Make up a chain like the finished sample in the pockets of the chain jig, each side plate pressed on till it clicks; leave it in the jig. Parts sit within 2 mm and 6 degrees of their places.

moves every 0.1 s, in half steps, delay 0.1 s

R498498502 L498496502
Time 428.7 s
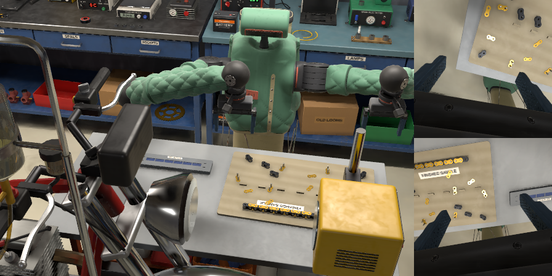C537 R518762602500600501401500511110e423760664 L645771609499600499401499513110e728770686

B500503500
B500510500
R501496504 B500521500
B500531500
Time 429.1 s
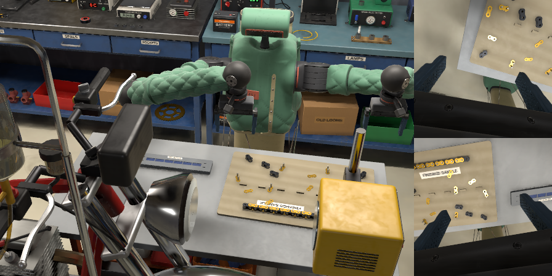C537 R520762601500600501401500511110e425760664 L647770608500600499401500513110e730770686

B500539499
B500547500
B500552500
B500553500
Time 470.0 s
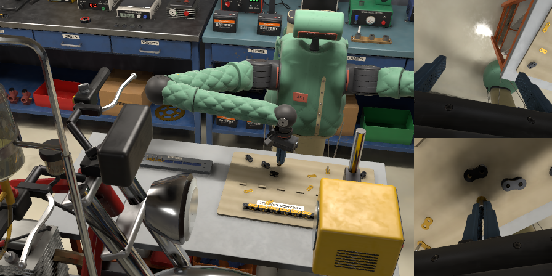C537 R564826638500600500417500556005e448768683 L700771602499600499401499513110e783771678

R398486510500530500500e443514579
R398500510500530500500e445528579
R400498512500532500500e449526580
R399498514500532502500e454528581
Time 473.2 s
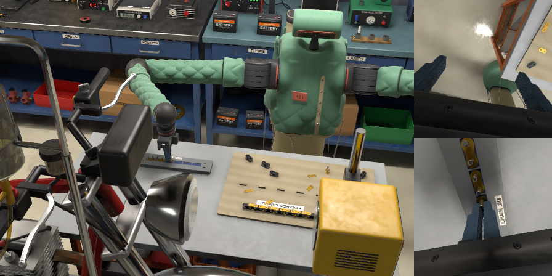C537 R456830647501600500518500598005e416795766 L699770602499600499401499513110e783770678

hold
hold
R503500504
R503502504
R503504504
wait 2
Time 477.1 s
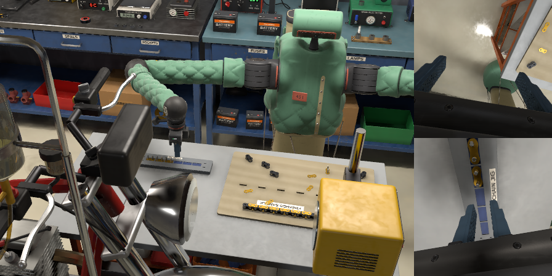C537 R468823647500600500504500600023e416792759 L700770602499600499401499513110e783770678

R602498492500472500500e508474432
R600496492500474500500
R600494492500474498500
R604498492500472498500
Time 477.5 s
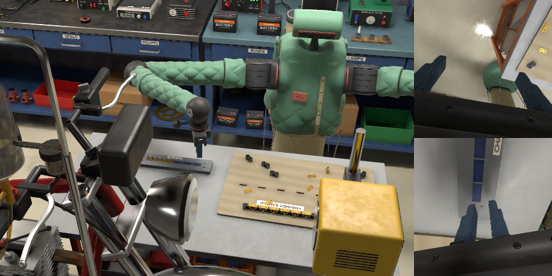C537 R489822645499600500484499599020e417788747 L700770602499600499401499513110e783770678

R600498492500472500500
R600498492500472500500e523472413
R600498492500474498500e529470412
R600498492500474498500e533474409
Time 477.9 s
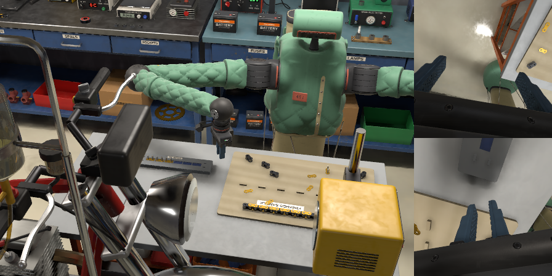C537 R510822643499600501464499593020e421783730 L700770602499600499401499513110e783770679

R603500494502472498500e538480404
R600498492500472500500e542478403
R598498493500474500500e544480407
R600498492500474498500e550482404
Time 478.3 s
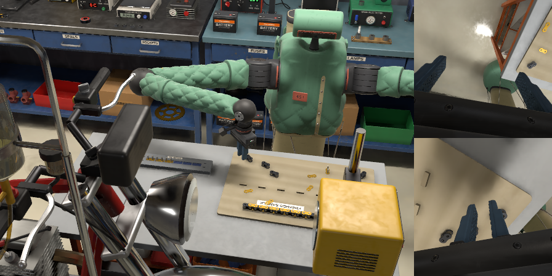C537 R531823641499600501447499584020e428777712 L700771602499600499401499513110e783770679

R600498492500472498500e554484405
R600496492500472498500e560482404
R600498492500472500500e566486405
R602496492500474498500e571486406
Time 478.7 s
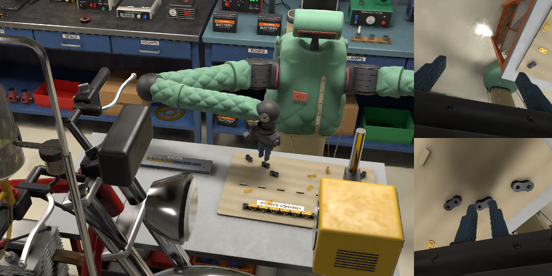C537 R553823639499600501431499572020e439773693 L700771602499600499401499513110e783770679

R600500492500474498500e573492410
R600496492500472498500e576490413
R599500495500472500500e581496417
R600498492500472498500e585496420
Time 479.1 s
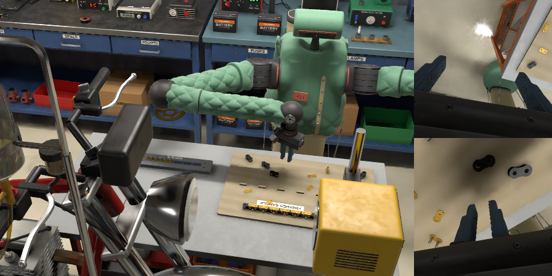C537 R571823637499600501420499560020e454769675 L700771602499600499401499513110e783770679

R598498493500474498500e586498424
R598496493500474498500e587498428
R599500495498472500500e591502431
R586510495498474500500e583510441
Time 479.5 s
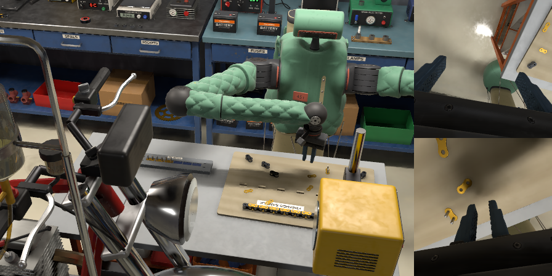C537 R595823635499600501409499540020e472767660 L700770602499600499401499513110e783770679

R572518495500480498500e569516453
R552520497500486498500
R533518500500490498500
R514508501
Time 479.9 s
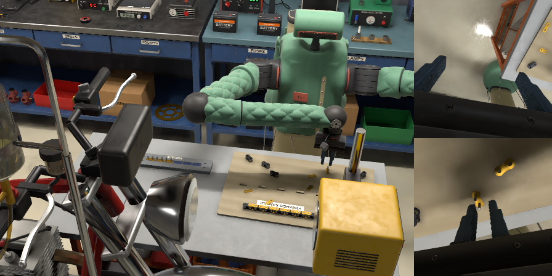C537 R611826634499600501403499526020e486768650 L700771602499600499401499513110e783770678

hold
hold
hold
hold
R498498500
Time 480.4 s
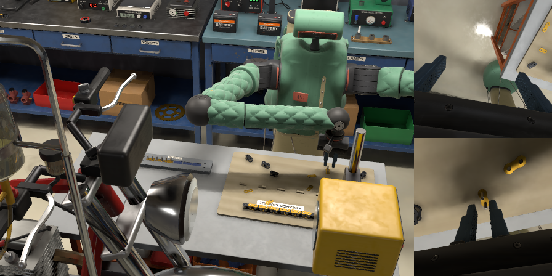C537 R613828634500600501403499524020e488769649 L700771602499600499401499513110e783770679

R494498501
hold
hold
hold
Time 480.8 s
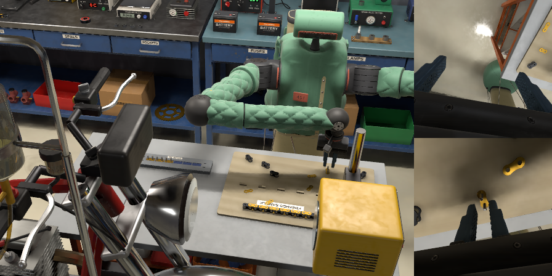C537 R613828634500600501403500524020e488769649 L700771602499600499401499513110e783770678

hold
R498502502500496500500
R498506502498494500500
R496512501498492500500
R496514501500490500500
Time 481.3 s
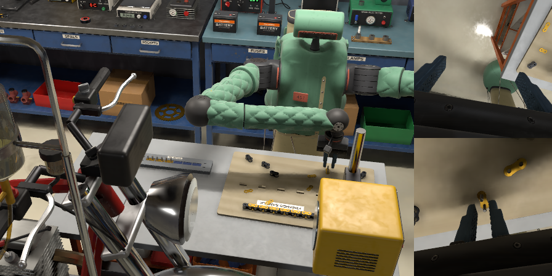C537 R613829634500600500402499522020e488770649 L700771602499600499401499513110e783770678

R498516500500492500500
R498516502500494500500
R498512502
R498506502
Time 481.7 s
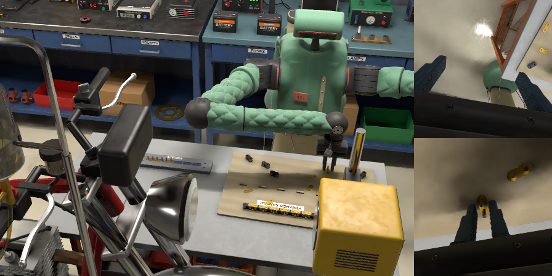C537 R612832633499600500401499516020e488772648 L700771602499600499401499513110e783770678

R498500502
hold
hold
R498498502500500500480
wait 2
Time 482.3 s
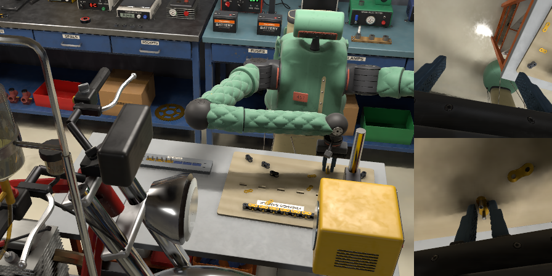C537 R612834633499600500401499516020e487773648 L700771602499600499401499513110e783770678

hold
hold
hold
R499476504500500498500
R494454503500502498500
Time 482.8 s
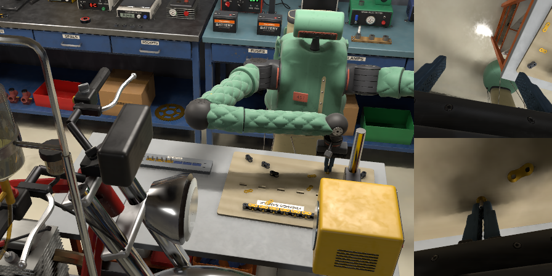C537 R612834633499600501401499516005e487773648 L700771602499600499401499513110e783770678

R467442506500514498500e471474521
R432450508500526500500e444476540
R406466511500532500500e420490555
R398490510500532500500e417510558
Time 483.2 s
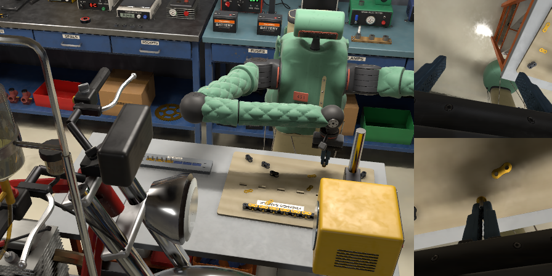C537 R606824634500600500403500525005e481767654 L700771602499600499401499513110e783770678

R396496510500532500500e416512562
R399498512500532500500e420514563
R397498512500532502500e421514567
R397498512500530502500e425516570
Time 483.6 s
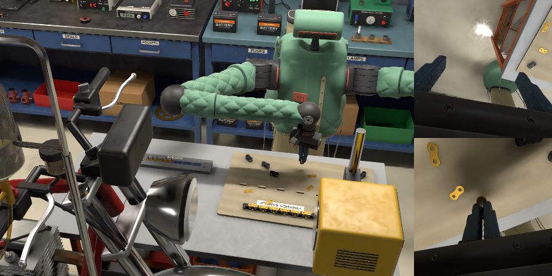C537 R585823636501600500412501547005e462769668 L700771602499600499401499513110e783770679

R397498512500530500500e428518576
R394498511500532500500e429520582
R396498510502530500500e435520581
R398500510502530500500e441522580
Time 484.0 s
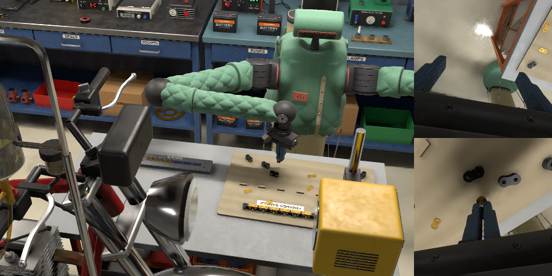C537 R566823638501600500423501563005e445772685 L700771602499600499401499513110e783770679

R396498510500532500500e444522583
R397498512500532502500e450522582
R395498513500532502500e452524584
R399498512500530500500e458524583
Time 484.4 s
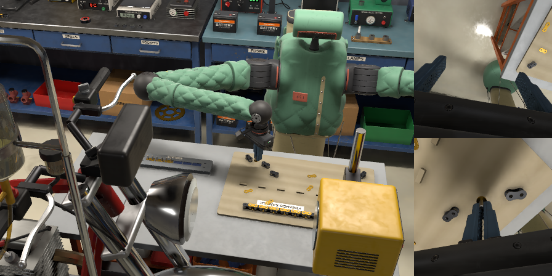C537 R541823639501600501441500581005e432776704 L700771602499600499401499513110e783770679

R396498510500530500500e460524584
R397498512500530502500e467524579
R397498512500532502500e471524576
R399498512500532500500e475524576
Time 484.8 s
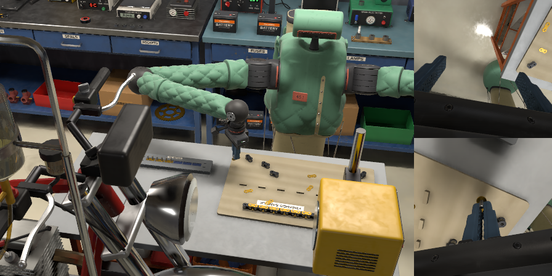C537 R520823641501600501460500592005e424780723 L700770602499600499401499513110e783770679

R398498510500532500500
R398498510500532502500
R398498510500532502500
R399498512500530500500
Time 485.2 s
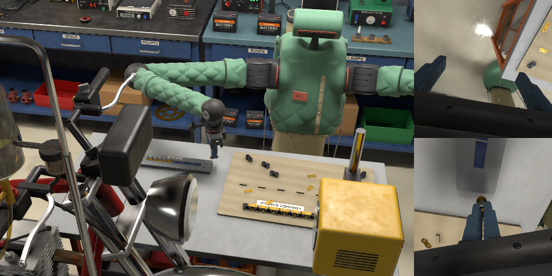C537 R499823643501600501483500599005e419786740 L700770602499600499401499513110e783770679

R395498513500532500500
R399500512500530502500
R414514509498526502500
R430530506498522502500
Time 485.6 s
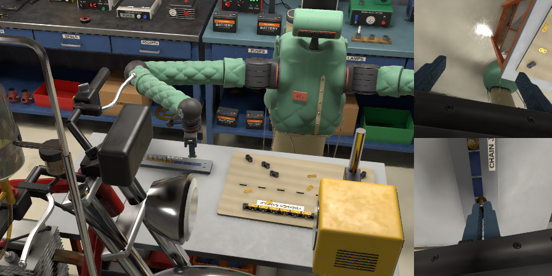C537 R480824645502600501503499600005e416791754 L700770602499600499401499513110e783770679

R452532504500516500500
R468524504500510500500
R484512503
hold
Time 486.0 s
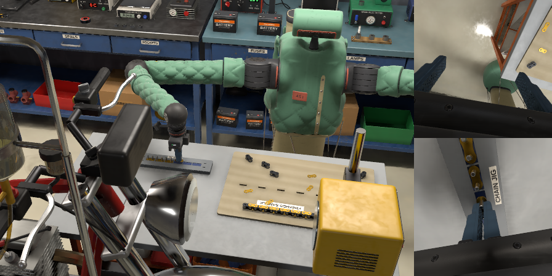C537 R466830646501600500517499598005e416794761 L699770602499600499401499513110e783770679

hold
hold
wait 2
R504496501
hold
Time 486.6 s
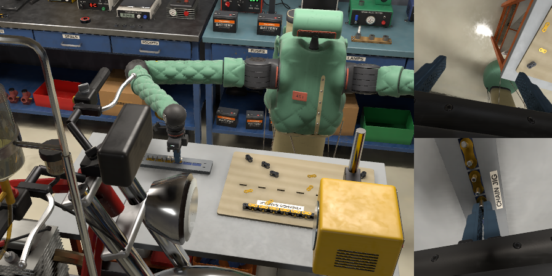C537 R465831646501600500518500598005e416794762 L699770602499600499401499513110e783770679

hold
R502496502
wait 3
R502498502
hold
hold
R500498502500502500500
hold
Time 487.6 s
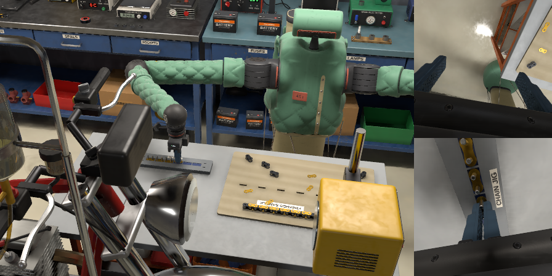C537 R466831646501600500518500598005e416794761 L700770602499600499401499513110e783770679

hold
R502496502
hold
hold
R500496502
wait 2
R500498502
R502500502
R502500502
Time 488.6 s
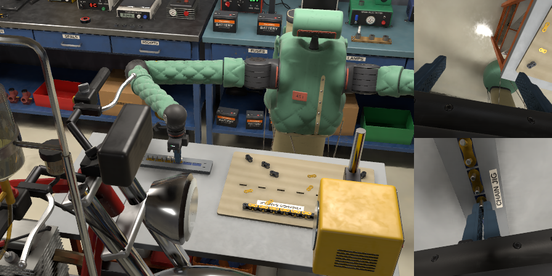C537 R465831646501600500518500598005e416794761 L700770602499600499401499513110e783770679

R502500502
R500500502
hold
R500500502
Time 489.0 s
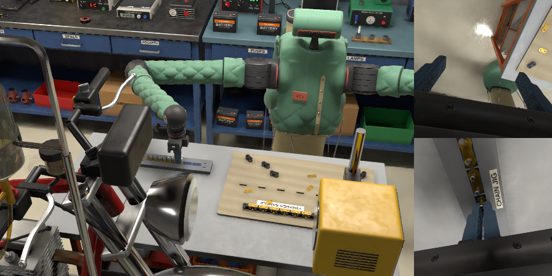C537 R465832646501600500518500598005e416794761 L700770602499600499401499513110e783770679

R502500502
hold
hold
R502498502500500500514
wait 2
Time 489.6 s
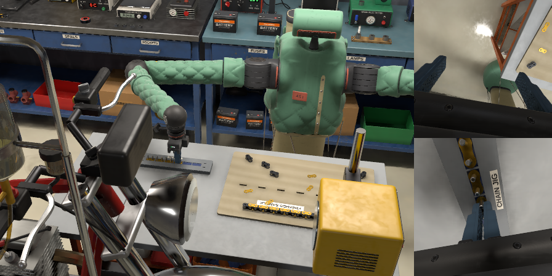C537 R465832646501600500518500598005e416794761 L699770602499600499401499513110e783770679

hold
hold
hold
R502476502
R508458501500500502500
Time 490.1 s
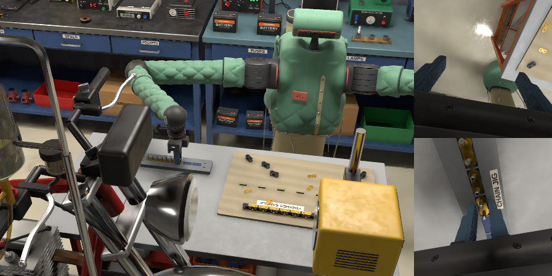C537 R465832646501600500518500598019e416794761 L700770602499600499401499513110e783770679

R535450490500498502504
R567458476e506470432
R588474468e510466417
R593488465500500500497e511472415
